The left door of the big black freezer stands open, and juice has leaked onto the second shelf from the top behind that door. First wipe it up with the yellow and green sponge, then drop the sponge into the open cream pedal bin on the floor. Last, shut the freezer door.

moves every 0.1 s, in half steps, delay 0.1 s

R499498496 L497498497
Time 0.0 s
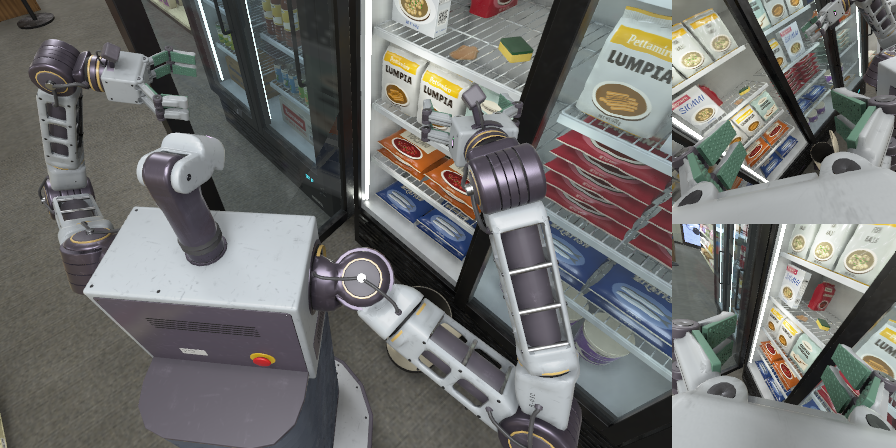C550 R557596393502523597600496499112e577667286 L432596421596526510506517402112e328668420

R503488497498502501500
R508476498496506499500 L499498498
R515462502492512500500
R521452507489518499500
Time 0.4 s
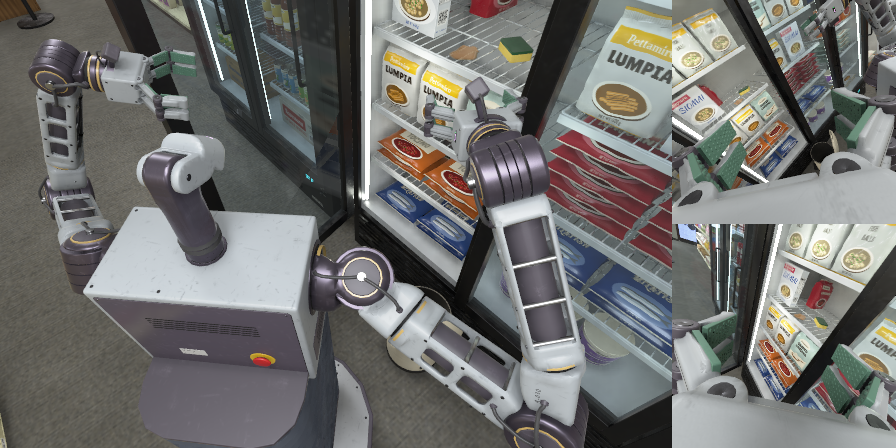C550 R558593393505525597600495496112e579664287 L432596421596526510506517402112e328668420

R520452513487520499500e542420549
R512468522485520500500e547430566
R504482532485520500500e545440583
R502492539487520499500e540448589
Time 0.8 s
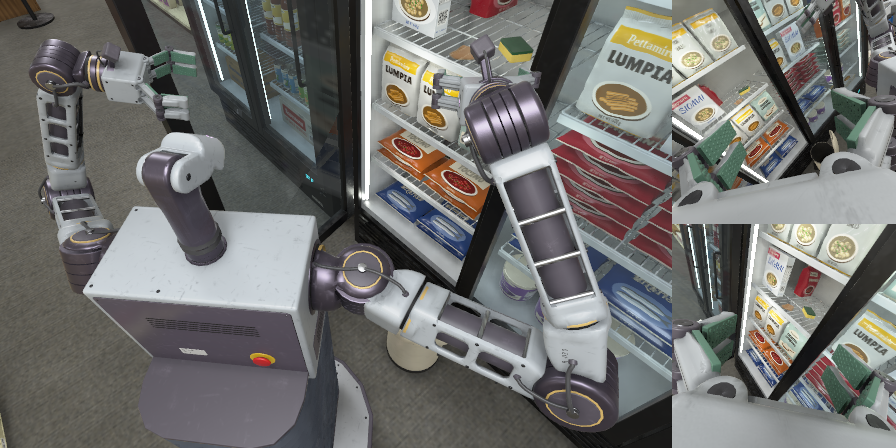C550 R562586396518535592598494483112e587648297 L432596421596526510506517402112e328667420

R502508553489520499500e533460584
R499522566490520501500
R504532578492518500500
R515536587494514502500 L497498497
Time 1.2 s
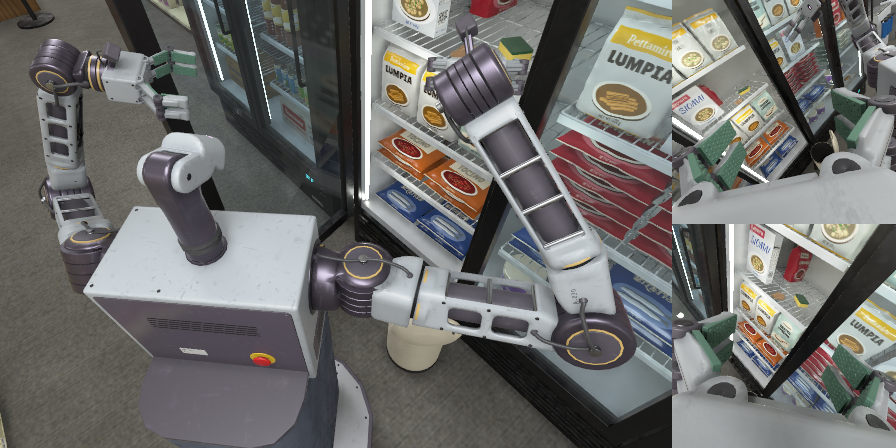C550 R563589409531543585595493469112e595639315 L432596421596526510506517402112e328667420

R525538593497512503500
R532538595499510504500
R534540594499508502500
R534538594499508502500
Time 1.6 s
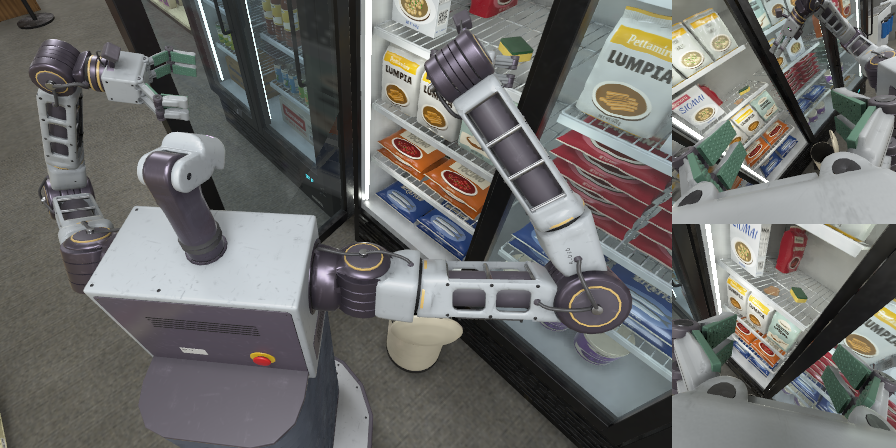C550 R569597430537547580592494461112e598638328 L432596421596526510506517402112e328667420

R534538594499508504500
R534538596501508504500
R534538596501510502500
R534538594501510502500
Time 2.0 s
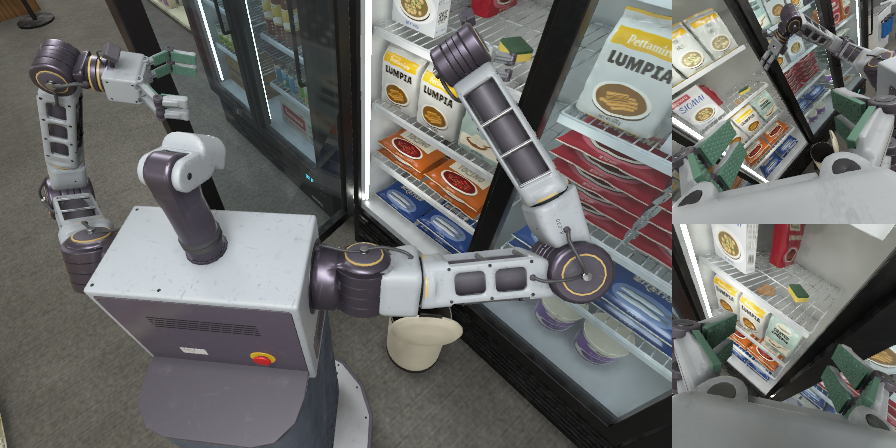C550 R577606450540549577590496456112e599643342 L432596421596526510506517402112e328667420

R534538594499508502500
R534538594499508502500
R534538596501510502500
R534538596501510502500
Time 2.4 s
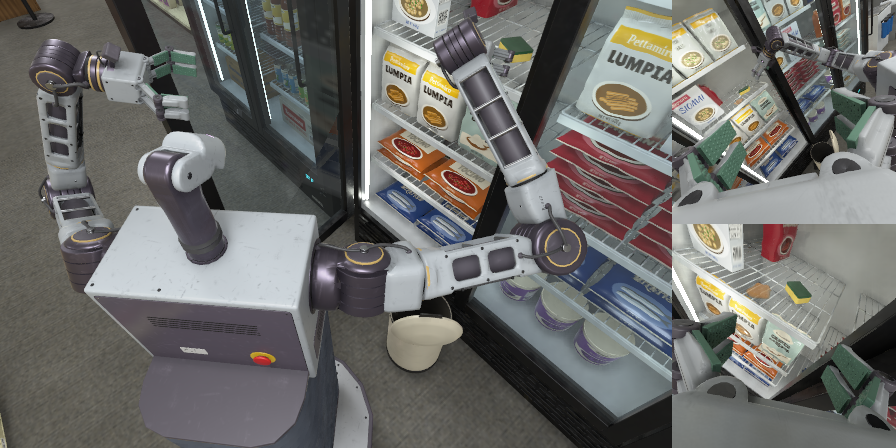C550 R585616471544552573587498450112e598649359 L432596421596526510506517402112e328667420

R536534596501508502500
R540530593501506502500e477512560
R545526591501506502500
R555518589
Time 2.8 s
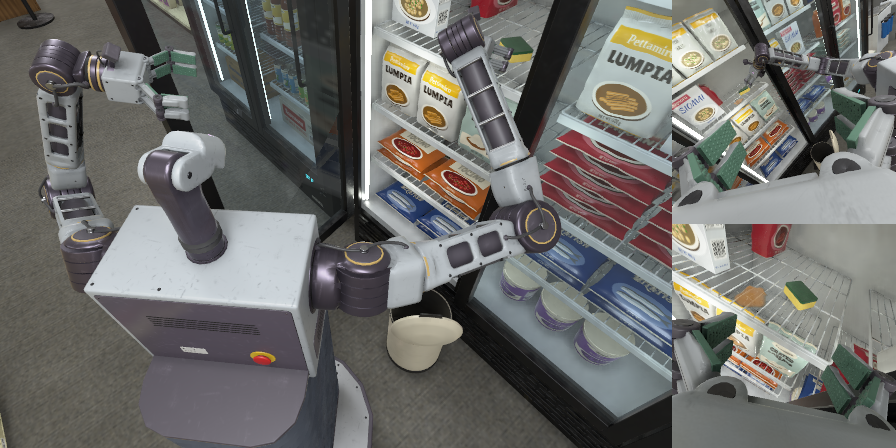C550 R594624491547554570583499445112e593654373 L432596421596526510506517402112e328667420

R561510587502502499500
R568504583
R569498579
R565498572
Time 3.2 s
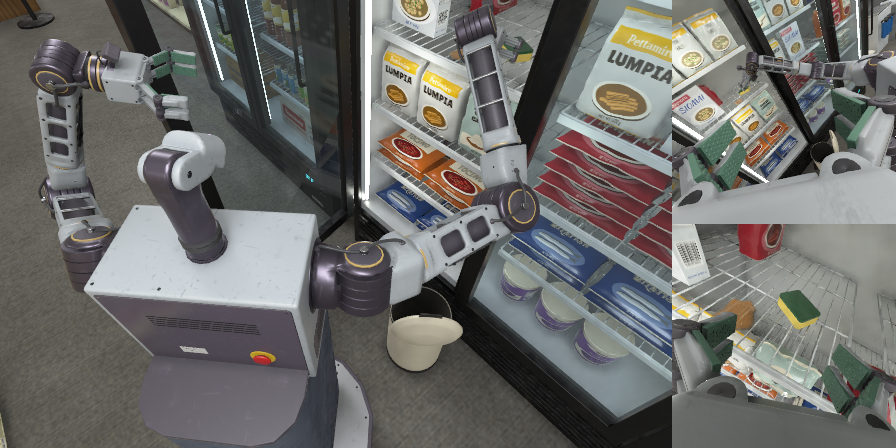C550 R608628510547555569582500443112e587654386 L432596421596526510506517402112e328667420

R553496558
R538494540
R522490519
R509488504
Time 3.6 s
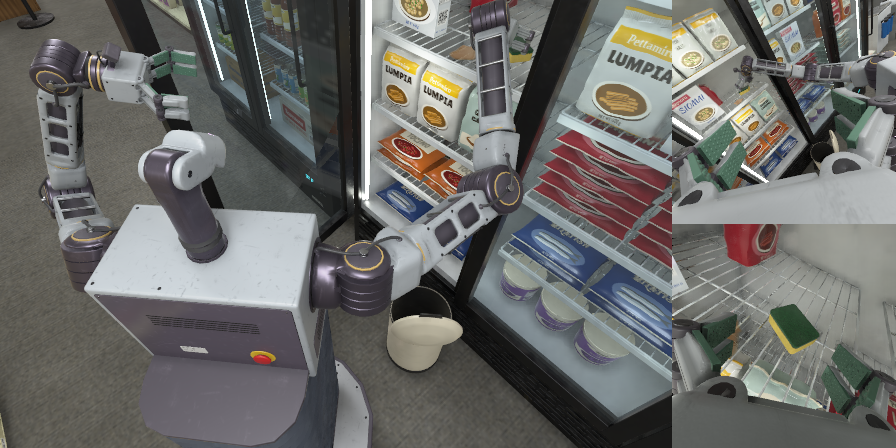C550 R618629521547555569582500443112e581650395 L432596421596526510506517402112e327667420

R501490498
hold
hold
hold
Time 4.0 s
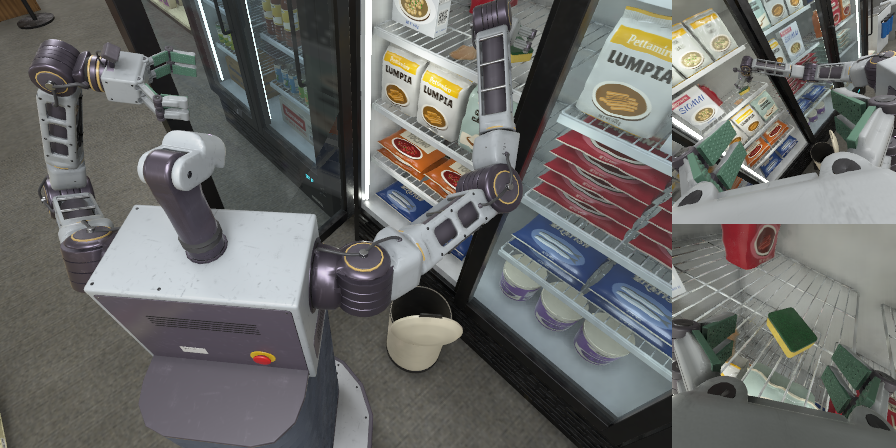C550 R618628521548554569582500443112e580650396 L432596421596526510506517402112e327667420

hold
R497492495
R497490495
hold
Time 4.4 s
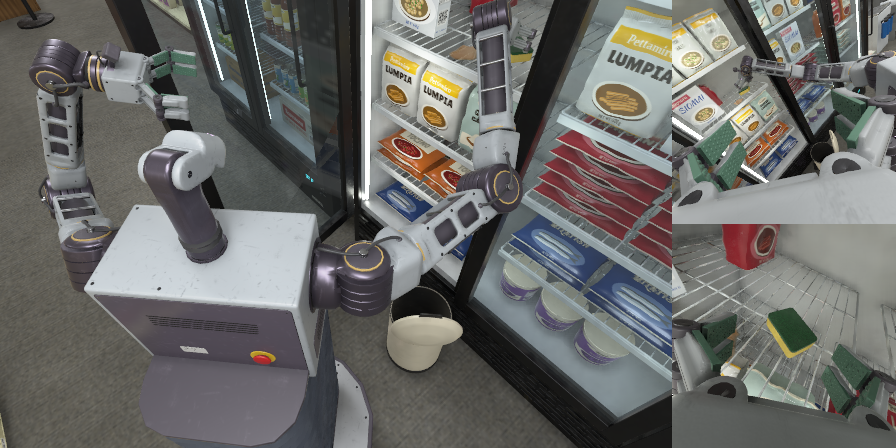C550 R618628521548554570582500443112e580650396 L432596421596526510506517402112e328667420

hold
R499496498
R508502506500498500500
R519506516498496501500
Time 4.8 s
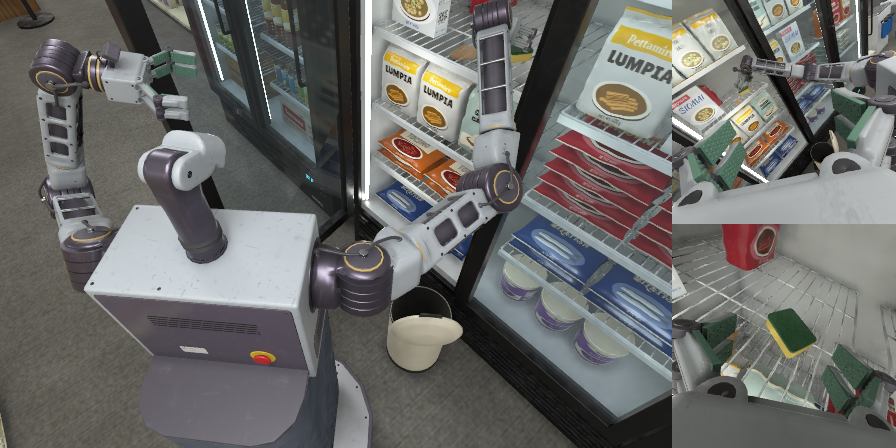C550 R619628522548554570583500444112e580649396 L432596421596526510506517402112e328667420

R533514529497494503500
R541518537495492503500
R539522537496492501500
R534520532498494501500
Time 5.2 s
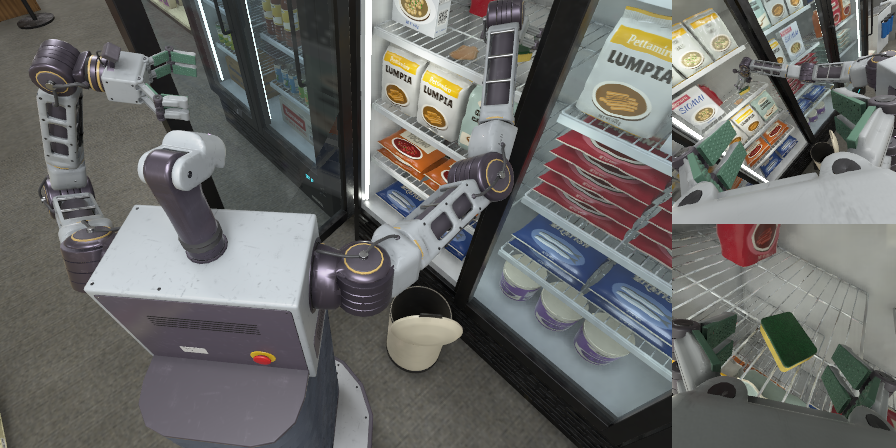C550 R626632528543557570585500448112e576646401 L432596421596526510506517402112e327667420

R528520528500496500500
R523518523
R517516516
R511512511
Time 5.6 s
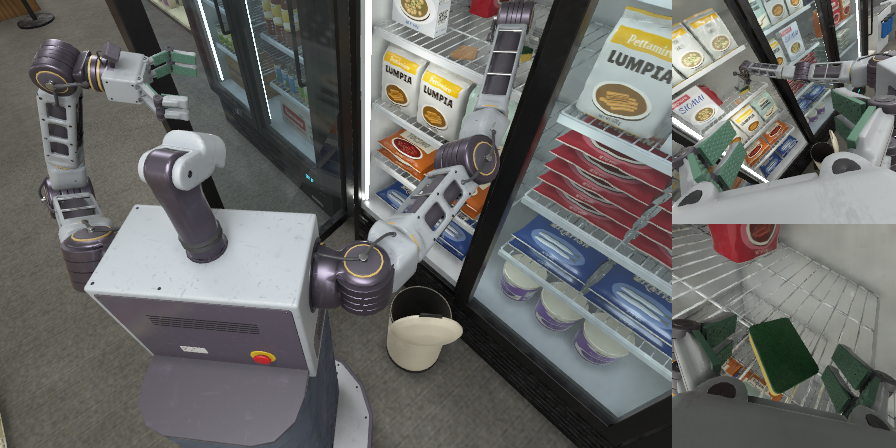C550 R633637535540558571587500450112e569639408 L432596421596526510506517402112e327667420

R505506505
hold
hold
R496496493500500500500
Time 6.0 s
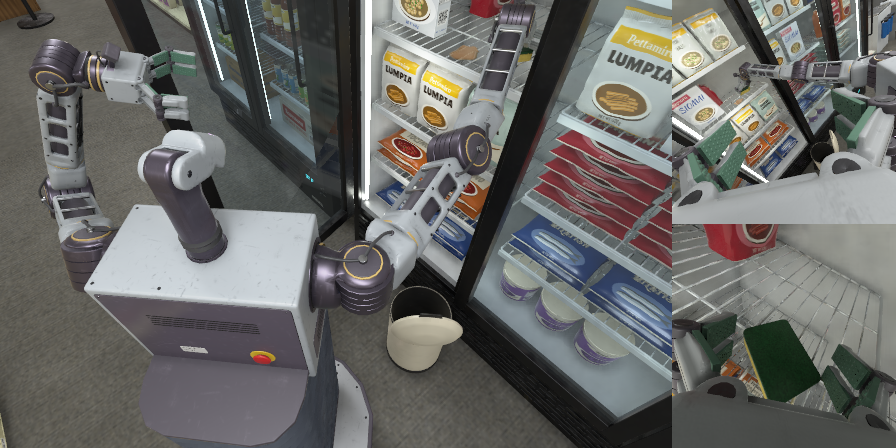C550 R634639537541558571587500450112e565635410 L432596421596526510506517402112e327667420

R496496493500500500460
R495496495500500500460
R495498495500500500460
R495496495500500500460
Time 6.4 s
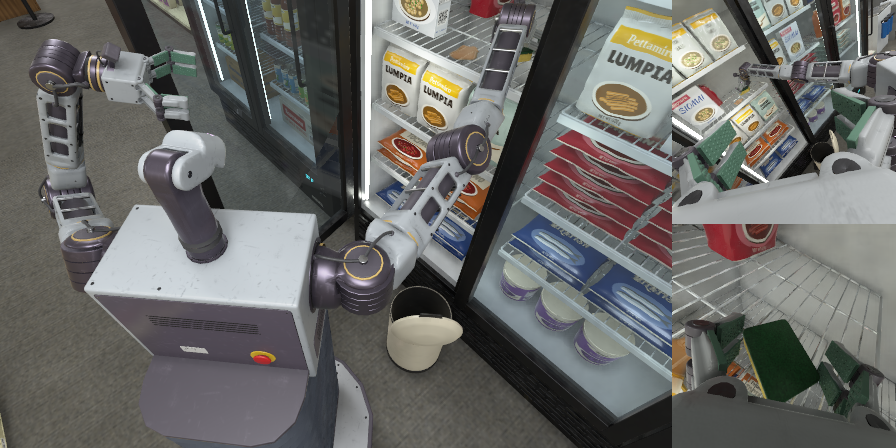C550 R634639537541558571587500450091e564635411 L432596421596526510506517402112e327667420

R496496493500500500490
R496498493500500500490
R498502494500500500490
R497500495500500500490
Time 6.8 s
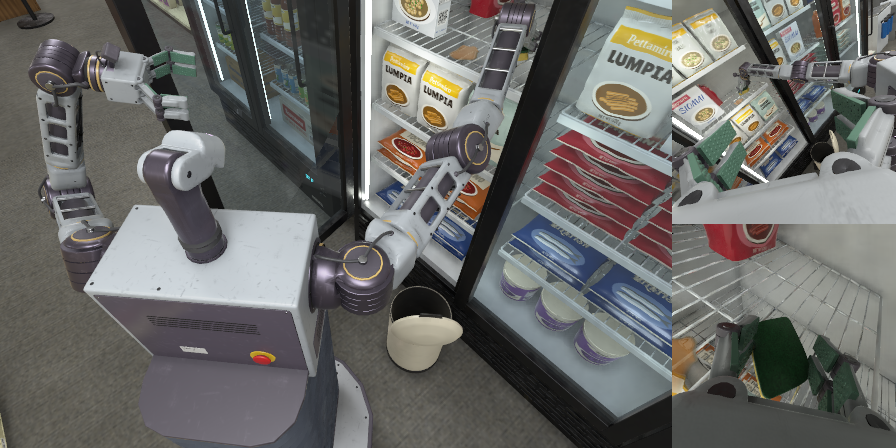C550 R634638536541558571587500450069e564634411 L432596421596526510506517402112e327667420

R497498495500500500490
R497498495500500500490
R497498495500500500490
R496500493500500500490
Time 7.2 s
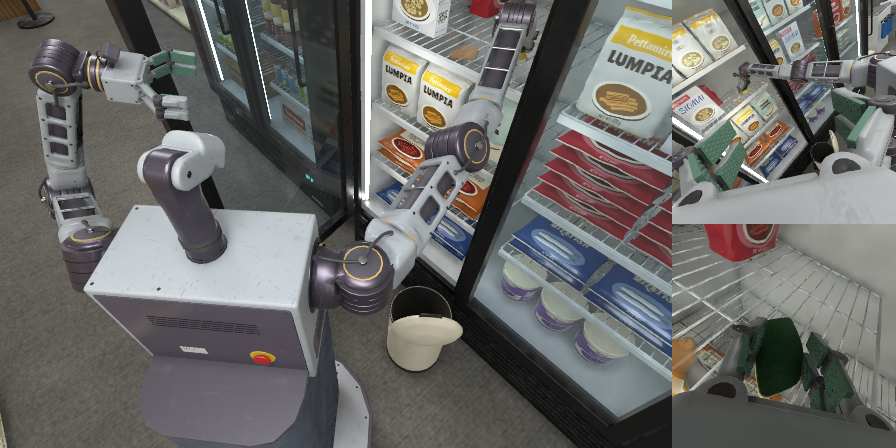C550 R634638537540558571587500450052e563633411 L432596421596526510506517402112e328667420

R496502493500500500490
R498502494500500500494
hold
R497502495
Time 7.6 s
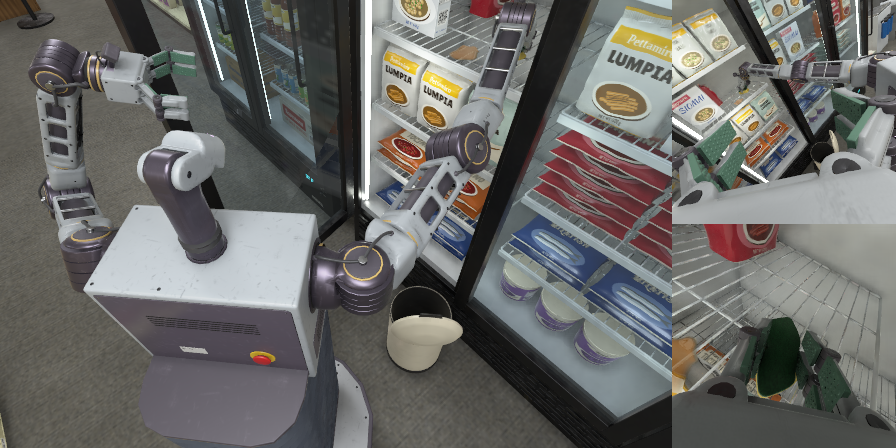C550 R634638536540558571587500450042e564634411 L432596421596526510506517402112e328667420

R494500493
R491494490
R484486486500502500500
R473478478500504500500
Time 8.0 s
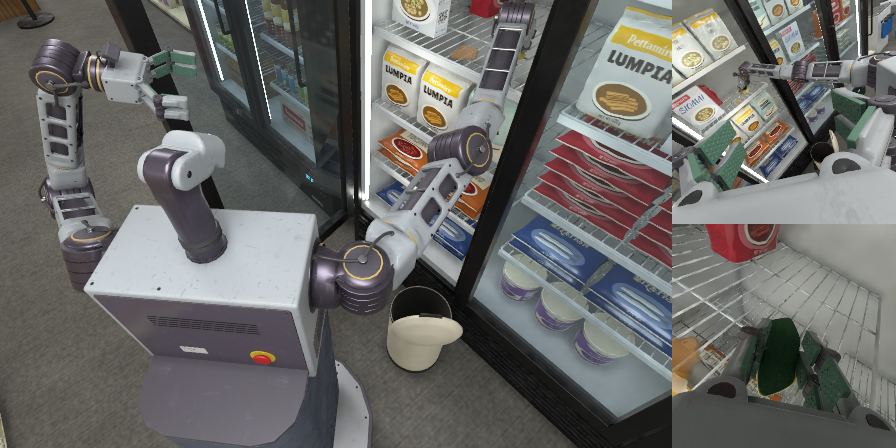C550 R633637536541558571587500450042e565635410 L432596421596526510506517402112e328667420

R460476474500510500500
R450482470500518500500
R444490469500522500500
R443494472501524502500e510512491
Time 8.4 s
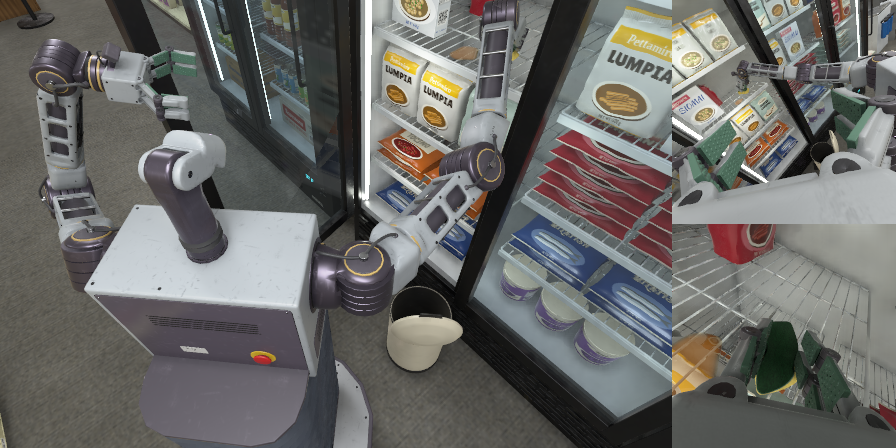C550 R625634531548558566582499442041e571643405 L432596421596526510506517402112e328667420

R448496475501524502500e505502495
R463496479500518500500e500498500
R476494488500510500500e497492503
R490496492
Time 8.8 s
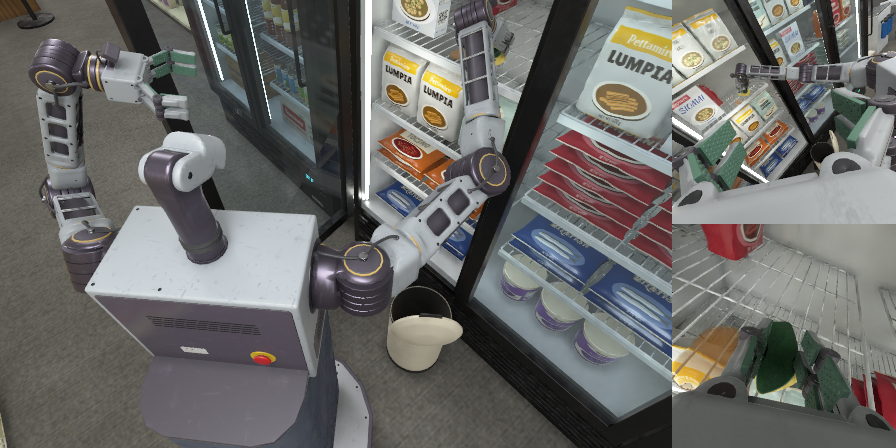C550 R616634527557557559572500431041e574645403 L432596421596526510506517402112e328667420

hold
hold
hold
hold
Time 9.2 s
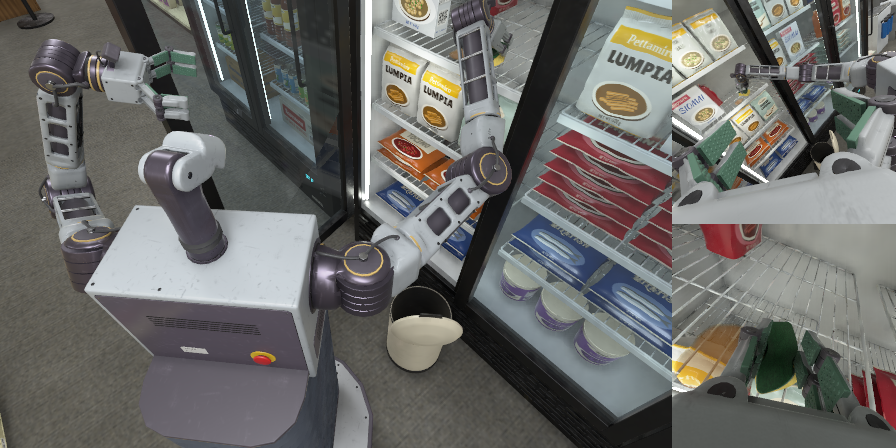C550 R615634527557558559572500430041e575644402 L432596421596526510506517402112e328667420

hold
hold
hold
hold
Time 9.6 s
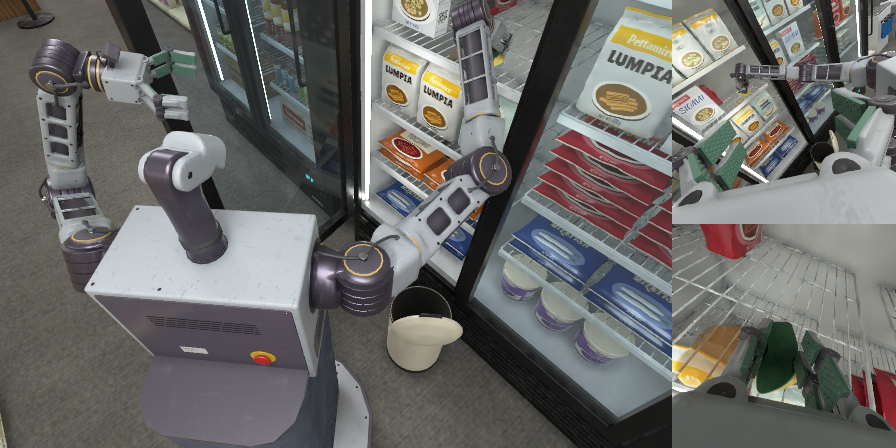C550 R615634527557558559572500430041e575644402 L432596421596526510506517402112e328667420

hold
hold
hold
hold
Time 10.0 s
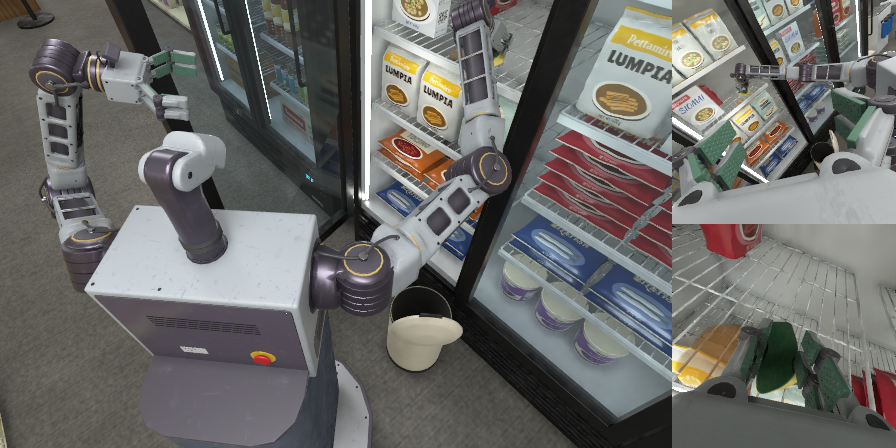C550 R615634527557558559572500430041e575644402 L432596421596526510506517402112e328667420

hold
hold
hold
hold
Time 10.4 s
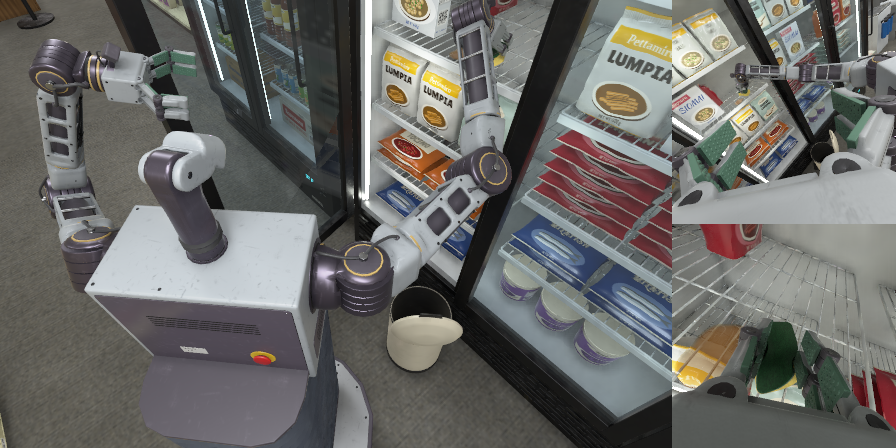C550 R615634527557558559572500430041e575644402 L432596421596526510506517402112e328667420

hold
hold
hold
hold
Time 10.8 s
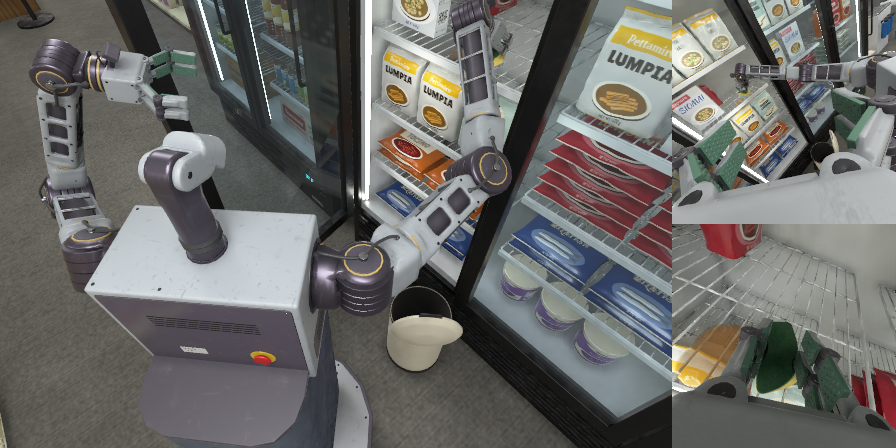C550 R615634527557558559572500430041e575644402 L432596421596526510506517402112e328667420

hold
hold
hold
hold
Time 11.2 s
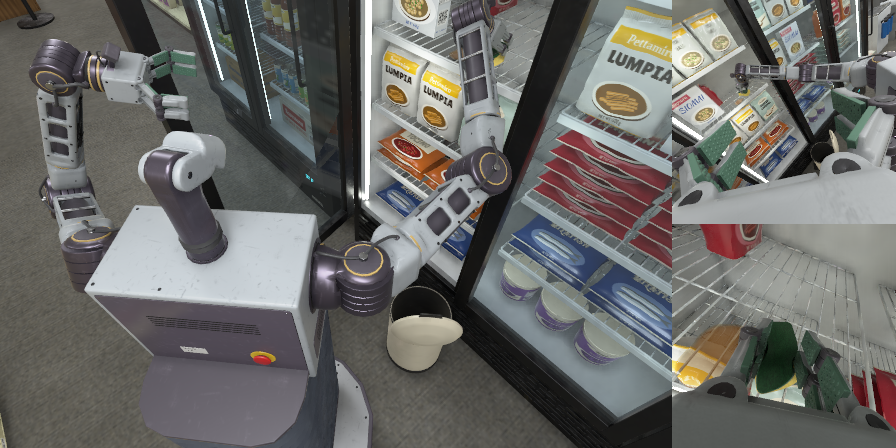C550 R615634527557558559572500430041e575644402 L432596421596526510506517402112e328667420

hold
hold
hold
hold
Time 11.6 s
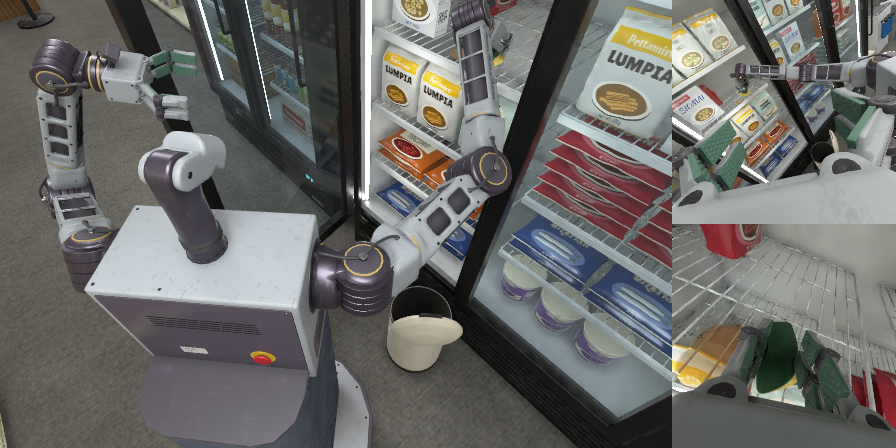C550 R615634527557558559572500430041e575644402 L432596421596526510506517402112e328667420

hold
hold
hold
hold
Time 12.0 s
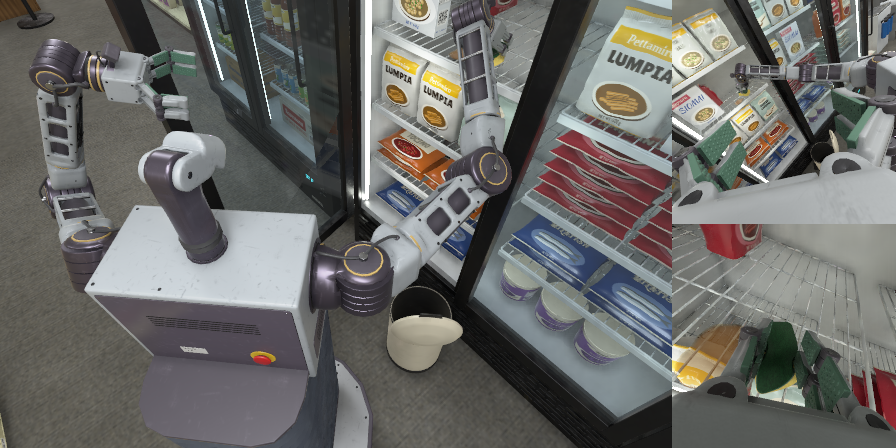C550 R615634527557558559572500430041e575644402 L432596421596526510506517402112e328667420

hold
hold
hold
hold
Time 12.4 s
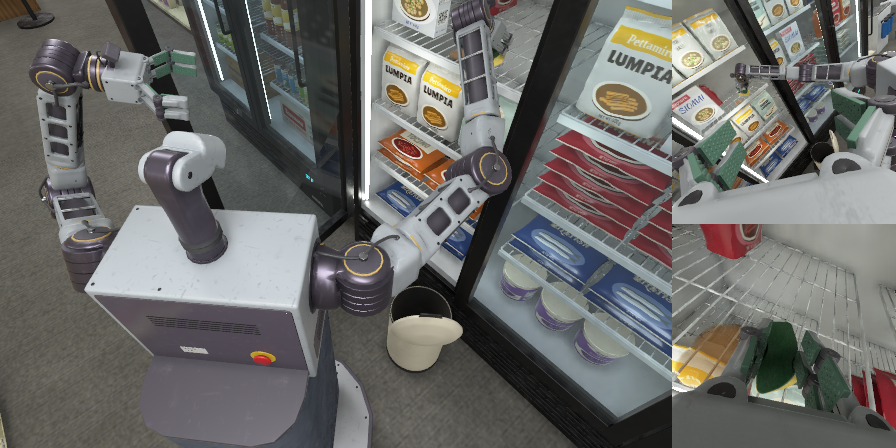C550 R615634527557558559572500430041e575644402 L432596421596526510506517402112e328667420

hold
hold
hold
hold
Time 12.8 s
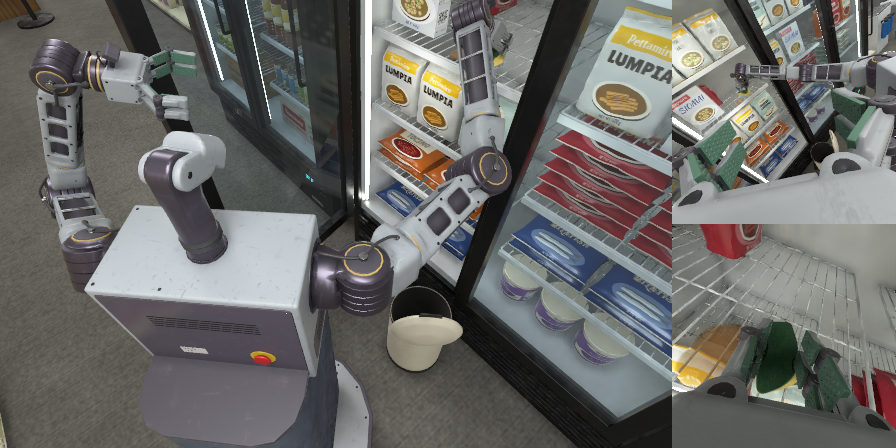C550 R615634527557558559572500430041e575644402 L432596421596526510506517402112e328667420

hold
hold
hold
hold
